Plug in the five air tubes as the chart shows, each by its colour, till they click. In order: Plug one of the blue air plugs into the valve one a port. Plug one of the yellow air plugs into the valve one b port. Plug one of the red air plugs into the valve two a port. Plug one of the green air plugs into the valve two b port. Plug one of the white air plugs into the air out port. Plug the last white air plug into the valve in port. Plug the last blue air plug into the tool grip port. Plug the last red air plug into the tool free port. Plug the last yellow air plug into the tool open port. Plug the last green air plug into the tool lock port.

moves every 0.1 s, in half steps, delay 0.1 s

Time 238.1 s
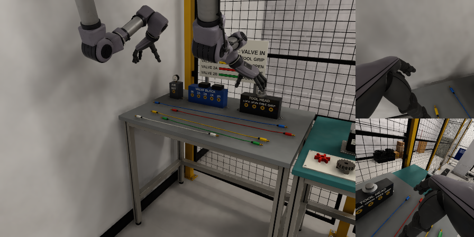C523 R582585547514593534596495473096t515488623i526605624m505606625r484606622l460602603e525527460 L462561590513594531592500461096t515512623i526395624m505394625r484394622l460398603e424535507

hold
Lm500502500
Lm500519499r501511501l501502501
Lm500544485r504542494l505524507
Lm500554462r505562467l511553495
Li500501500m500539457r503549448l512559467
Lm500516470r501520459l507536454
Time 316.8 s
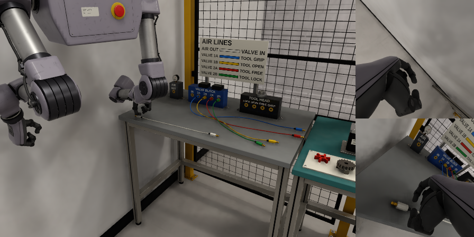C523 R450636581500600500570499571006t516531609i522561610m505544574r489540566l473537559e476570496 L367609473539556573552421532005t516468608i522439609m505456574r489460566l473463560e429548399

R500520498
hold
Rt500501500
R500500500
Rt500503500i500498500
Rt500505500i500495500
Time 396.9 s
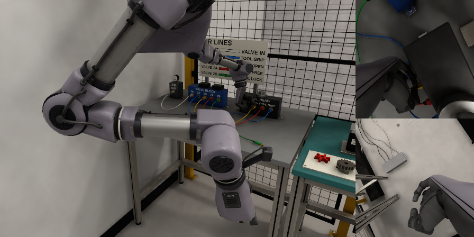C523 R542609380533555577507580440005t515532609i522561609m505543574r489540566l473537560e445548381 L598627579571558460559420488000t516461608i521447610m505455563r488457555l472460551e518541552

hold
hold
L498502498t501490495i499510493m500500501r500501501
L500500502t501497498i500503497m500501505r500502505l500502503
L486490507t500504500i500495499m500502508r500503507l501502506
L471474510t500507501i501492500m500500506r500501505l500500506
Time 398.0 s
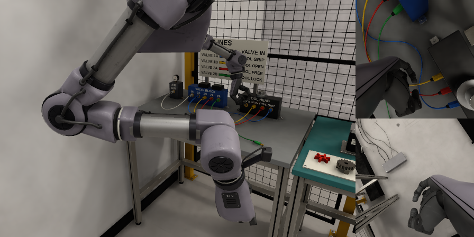C523 R541609380533555577507580440005t515532609i522561609m505543574r489540566l473537560e445548381 L589615573563563454561423478006t516468608i522438609m505457574r489460566l473462559e508521563

L493500457511534513500i500501500
L495502460511534513500
L497504458511534513500
L499502459512534511500
L499502459512532509500
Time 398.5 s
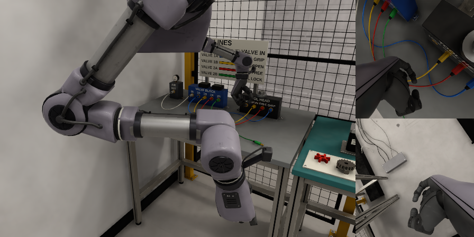C523 R541609380533555577507579440005t515532609i522561609m505543574r489540566l473537560e445548381 L587616562539574445558434452005t516468608i522439609m505457574r489460566l473462559e508529559

L497502460515532507500
L495502460515534507500
L497502460515534507500
L497504460515534506500
L497504460515532506500
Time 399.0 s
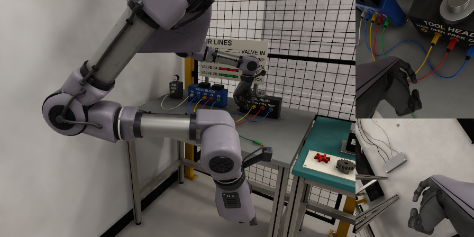C523 R541609380533555577507579440005t515532609i522561609m505543574r489540566l473537560e445548381 L585617552517583447544445428005t516468608i522439609m505457574r489460566l473462559e507542551

L495504460518532504500
L497502458518532502500
L497504458516532502500
L497504458516532502500
L497504458516534500500
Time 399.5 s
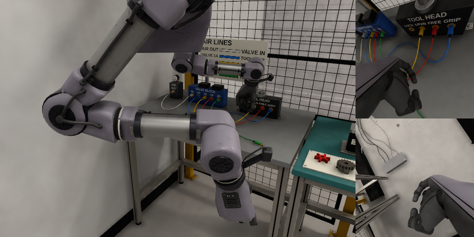C523 R541609380533555577507579440005t515532609i522561609m505543574r489540566l473537560e445548381 L584618541501591458521459411005t516468608i522439609m505457574r489460566l473462559e506556535

L497504458516534500500
L495504460517532498500
L497502460517532496500
L495502460515532495500
L497504458515532495500
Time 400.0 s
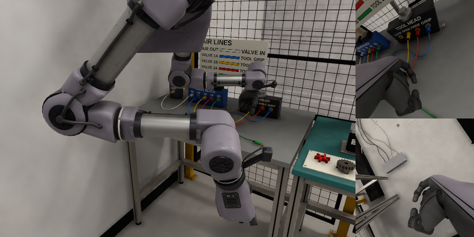C523 R541609380533555577507579440005t515532609i522561609m505543574r489540566l473537560e445548381 L582618531492596473492472404005t516468608i522439609m505457574r489460566l473462559e501566517

L497504458516534493500
L495504458516534493500
L495504460514532493500
L495504460514532491500
L497504460513532489500
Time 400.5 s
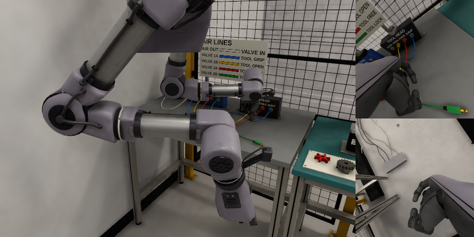C523 R541609380533555577507579440005t515532609i522561609m505543574r489540566l473537560e445548381 L582619521492599489462487408005t516468608i522439609m505457574r489460566l473462559e494570498

L495504458513532489500
L496504462511530488500
L497502469509526490500
L497502479506518493500
L498500489503510497500
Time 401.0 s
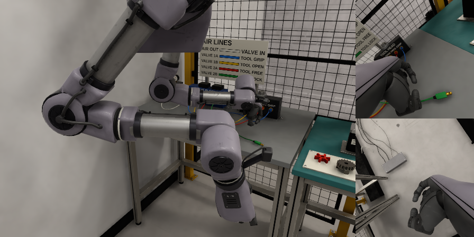C523 R541609380533555577507580440005t515532609i522561609m505543574r489540566l473537560e445548381 L581620513499600500440499420005t516468608i522439609m505457574r489460566l473462559e485568486

hold
L500500500
hold
L500504500
L501518496500498500500
L502534492
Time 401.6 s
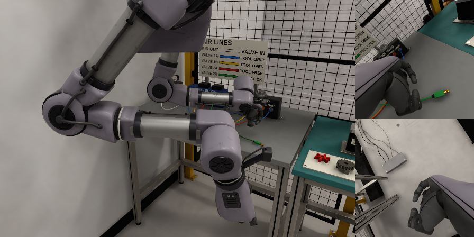C523 R541609380533555577507580440005t515532609i522561609m505543574r489540566l473537560e445548381 L581621512500600500439500421005t516468608i522439609m505457574r489460566l473462559e484568485

L503552486500496500500
L503560486
L503558488498496500500
L501550494
L500538498
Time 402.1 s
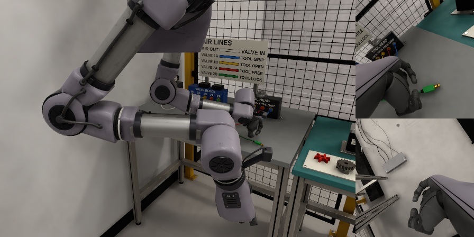C523 R541609380533555577507579440005t515532609i522561609m505543574r489540566l473537560e445548381 L582634509500600499441499419005t516468608i522439609m505457574r489460566l473462559e488569482

L500530500
L498518500
hold
hold
L500502500t500499500i500501500
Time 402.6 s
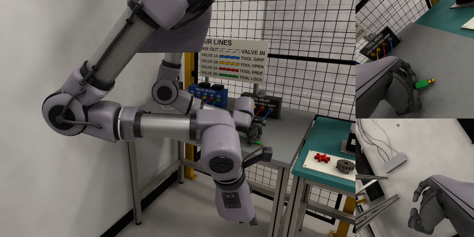C523 R541609380533555577507580440005t515532609i522561609m505543574r489540566l473537560e445548381 L582640509500600499441500419005t516468608i522440609m505457574r489460566l473462559e488569483

Lt500496500i500504500
hold
Lt500496501i500504501
Li500504501
Lt500497500i500504500
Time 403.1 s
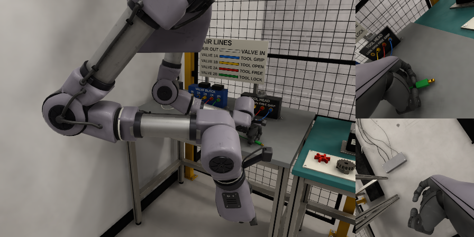C523 R541609380533555577507580440005t515532609i522561609m505543574r489540566l473537560e445548381 L582640509500600499441500419000t516464608i522444609m505457574r489460566l473462559e489569483

L498502500t500499499i500502499
Lt501495497i500505496m500500497r500500498l500500498
Lt501491495i499509494r500500497
L500500502t502489495i499511494m500500497r500500497l500500497
L502496502m500500497r500500497
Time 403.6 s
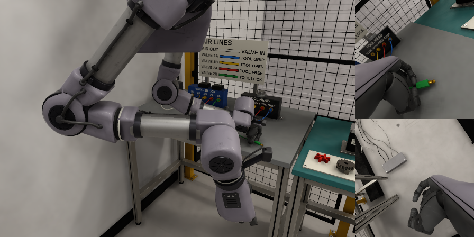C523 R541609380533555577507580440005t515532609i522561609m505543574r489540566l473537560e445548381 L581640509500600499441499419000t515462607i521447608m505457572r489460563l473462557e489569483

L502476502m500500497r500500497l500500498
L502456502502498500500t502489495m500500497l500500498
L501444515500490502500i499510494m500500497r500499497l500500498
L500446529495478503500m500500497l500499498
L502458546493470505500
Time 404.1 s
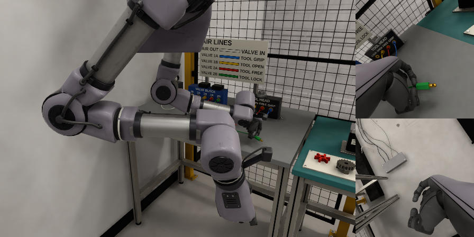C523 R541609379533555577507580440005t515532609i522561609m505543574r489540566l473537560e445548380 L581631511499600499445499416000t514462607i521447609m505456567r488459559l473462554e488569485

L500478553492464506500m500500497r500499498l500499498
L500492555492464506500
L500494555492462506500
L500494555490462506500m500499499r500499499l500499499
L502494556490462506500
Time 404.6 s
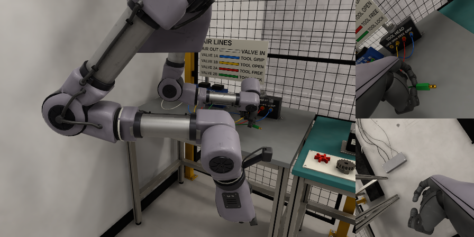C523 R541609380533555577507580440005t515532609i522561609m505543574r489540566l473537560e445548380 L581626525496599490475490404000t514462607i521447609m505456563r488458556l473461552e496570500

L500496555491464504500
L500496553489464504500
L498496553489462504500
L497494557489462502500
L498494555490464500500
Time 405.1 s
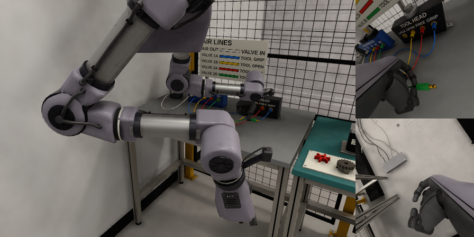C523 R541609380533555577507580440005t515532609i522561609m505543574r489540566l473537560e445548380 L581625538499598480510480403000t513462607i521447609m505456563r488457556l472460551e502565518

L498496555490464500500
L500496555490462500500
L500494555490462500500
L500494555490464498500
L497498557488462497500
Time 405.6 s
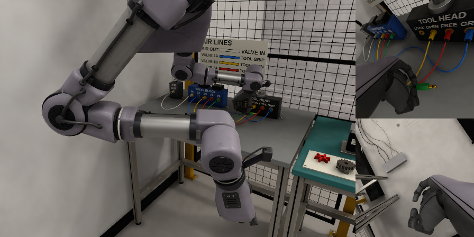C523 R541609380533555577507580440005t515532609i522561609m505543574r489540566l473537560e445548380 L581624552508596472541471413000t513462607i521447609m505456563r488457556l472460551e506556535

L497506559489462495500
L499512559491464496500
L499516551493472496500
L500514537495480497500
L499508520
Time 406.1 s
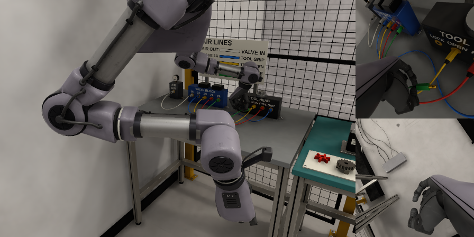C523 R541609380533555577507580440005t515532609i522561609m505543574r489540566l473537560e445548381 L581626567521592468563462432000t513462607i521447609m505456563r488457556l472460551e510549544

L501502506
hold
hold
L494504507493488496500
L491508512483478492500
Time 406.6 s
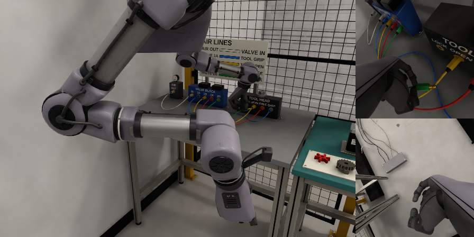C523 R541609379533555577507579440005t515532609i522561609m505543574r489540566l473537560e445548381 L581627568524591467566459437000t513462607i521447609m505456563r488457556l472460551e510548545

L490508516480474489500
L493506515478472489500
L493504515478472489500
L495504513480474489500
L497504514480472489500
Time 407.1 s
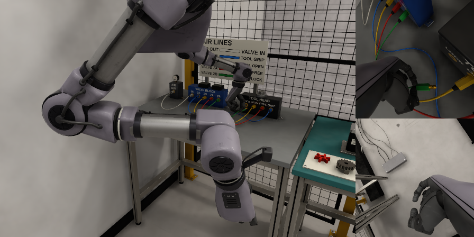C523 R541609380533555577507580440005t515532609i522561609m505543574r489540566l473537560e445548380 L579629572542581459574443464000t513462607i521448609m505456563r488457556l472460551e509539553

L499504512480472489500
L501502513480474489500
L502500511480474489500
L504500509480474489500
L506500512480472489500
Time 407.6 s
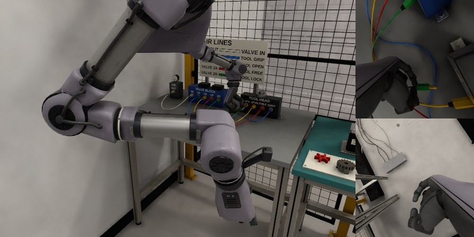C523 R541609380533555577507580440005t515532609i522561609m505543574r489540566l473537560e445548381 L581629575560568458573432494000t513462607i521448609m505456563r488457556l472460551e510535556

L510498510480472489500
L512498509482476490500
L509498504487484493500
hold
hold
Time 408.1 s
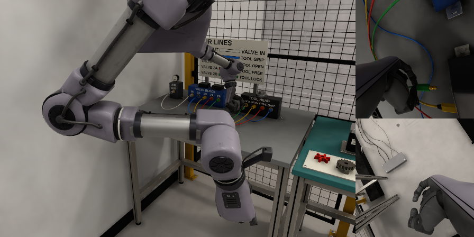C523 R541609380533555577507580440005t515532609i522561609m505543574r489540566l473537560e445548381 L583628577572558462567427515000t513462607i521448609m505456563r488457556l472460551e511534556

hold
L506500510500500502500
L510500519498498502500
L516500520
L514500520
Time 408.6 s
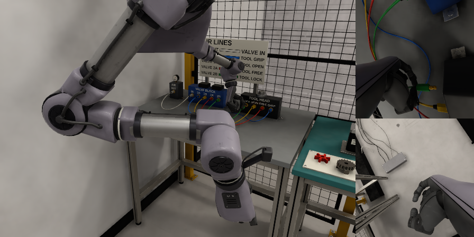C523 R541609380533555577507580440005t515532609i522561609m505543574r489540566l473537560e445548381 L585628580572558461567428517000t513462607i521448609m505456563r488457556l472460551e515536555

L511500517
L509500512
L506500510
L506500508
L505500507
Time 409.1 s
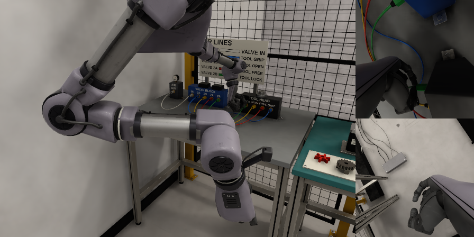C523 R541609380533555577507580440005t515532609i522561609m505543574r489540566l473537560e445548381 L587628583572558461567428517000t513462607i521448609m505456563r488457556l472460551e521538553

L505500505502502500500
L503500507509508496500
L503500507516514491500
L502498509521516488500
L504496509521516488500
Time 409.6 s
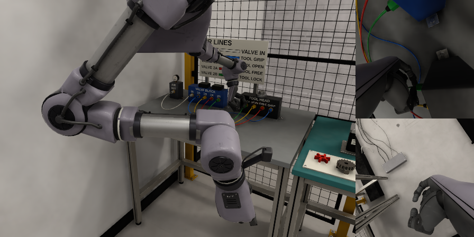C523 R541609379533555577507580440005t515532609i522561609m505543574r489540566l473537560e445548381 L587628584571559461565424504000t513461607i521447609m505456563r488457556l472460551e518538554

L508496510521516488500
L510494510519516490500
L509492512512510492500
L512490517
L514488520
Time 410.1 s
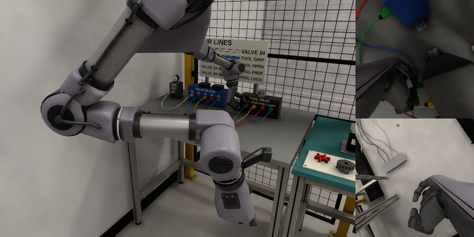C523 R541609379533555577507579440005t515532609i522561609m505543574r489540566l473537560e445548381 L588628585571559461559420488000t514461607i521447609m505456563r488457556l472460551e514536555

L516484520
L514482522
L512484521
L508490518
L508494518t503490495i499512492
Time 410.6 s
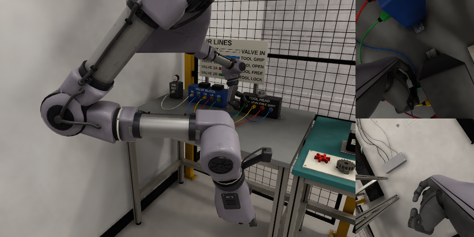C523 R541608379533555576507579440005t515532609i522561609m505543574r489540566l473537560e445548381 L588627586571558461559420489000t514460607i521446610m505456563r488457556l472460551e515536555

L511498517
L511500515
L513496513
L515492514
L515486514t503494497i499508496m500500501r500500501
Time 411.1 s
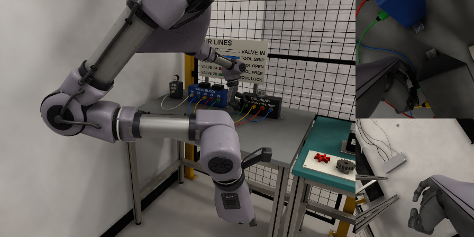C523 R541609379533555576507579440005t515532609i522561609m505543574r489540566l473537560e445548381 L589628586571559461559420488000t513460607i521447609m505456563r488457556l472460551e516537554

L513484513t503497499i500505498m500500502r500501502l500500502
L506490508m500500504r500502503l500501503
L502500502
L497502497t502495498i499507496r500501502
L494502490t502494497i499508495r500500501
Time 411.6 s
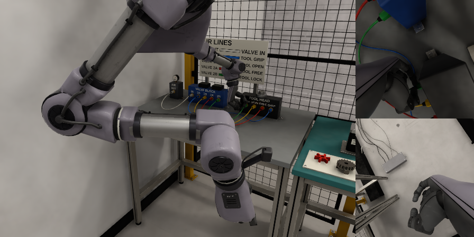C523 R541609380533555577507580440005t515532609i522561609m505543574r489540566l473537560e445548381 L588628586571558461559420488000t515461608i521446610m505456567r488459559l473461554e514536555

L496500491
Lt501493496m500500499r500499499l500500499
Lt501492496i499508495
Li499509495
Lt502492496m500500499
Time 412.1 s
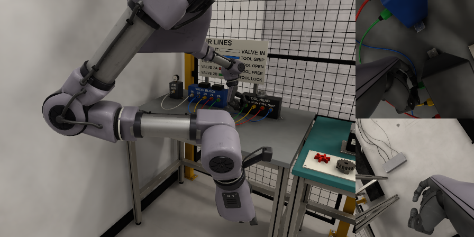C523 R542609380533555577507580440005t515532609i522561609m505543574r489540566l473537560e445548381 L588627585571558461559420487000t515461608i521447610m505455566r488458559l473461553e513536556

L500502500t502495497i500505496m500501501r500501501l500500501
L499500504t501502499i500497498m500501505r500501505l500501504
L488490509t501506501i501492500m500500506r500502507l500502506
L473472510t501507501i501492501m500500506l500501505
L464448498497504503500t500505501m500500504
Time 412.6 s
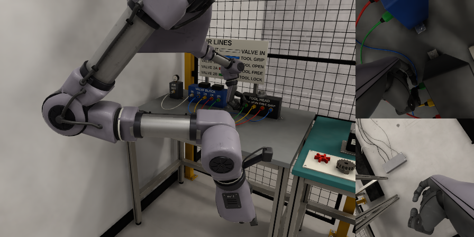C523 R542609379533555577507580440005t515532609i522561609m505543574r489540566l473537560e445548380 L585625586571558461559420487003t516466608i522441609m505456572r489460565l473463559e510531558

L466434478496512507500r500500501
L480440454496524509500
L490458438495532511500
L499476434498534510500
L502482439501536506500t500499500
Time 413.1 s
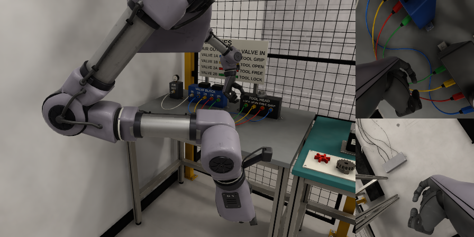C523 R541609380533555577507580440005t515532609i522561609m505543574r489540566l473537560e445548381 L580613574557563447561424477006t516469609i522439610m505456574r489460566l473463559e510509568

L503486443501536504500
L502488445501536504500
L502488447503536505500
L499488449505536503500
L500486447506536501500
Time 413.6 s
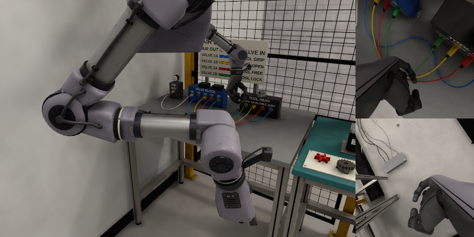C523 R541609380533555577507580440005t515532609i522561609m505543574r489540566l473537560e445548381 L580610559534567434553428455005t516468609i522439610m505456574r489460566l473463559e511508568

L498488444506534501500
L501488443506534501500
L500488445506532499500
L502490457504526499500
L500494471502520498500
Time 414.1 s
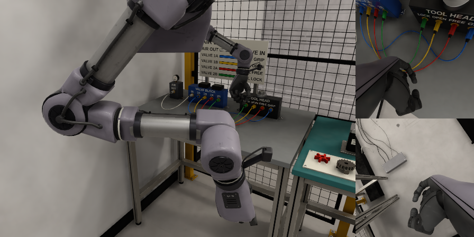C523 R541609380533555577507579440005t515532609i522561609m505543574r489540566l473537560e445548381 L579606546514571431538431438005t516468609i522439610m505456574r489460566l473463559e509513567

L502496484
L501498494
L500500500500500500500
hold
hold
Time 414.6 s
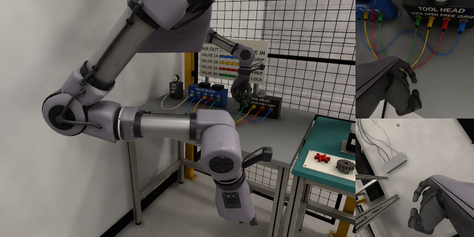C523 R541609380533555577507580440005t515532609i522561609m505543574r489540566l473537560e445548381 L579606543511571430534431436005t516468609i522439610m505456574r489460566l473463559e509515566

hold
hold
hold
hold
hold
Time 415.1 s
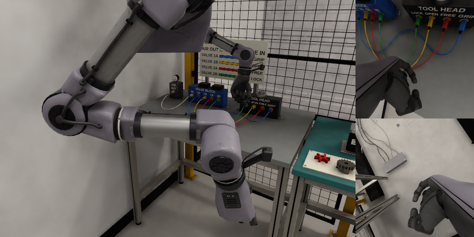C523 R541609380533555577507580440005t515532609i522561609m505543574r489540566l473537560e445548381 L579606543511571430534431436005t516468609i522439610m505456574r489460566l473463559e509515566

hold
hold
hold
hold
hold
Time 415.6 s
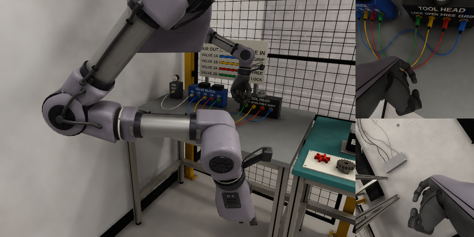C523 R541609380533555577507580440005t515532609i522561609m505543574r489540566l473537560e445548381 L579606543511571430534431436005t516468609i522439610m505456574r489460566l473463559e509515566

done
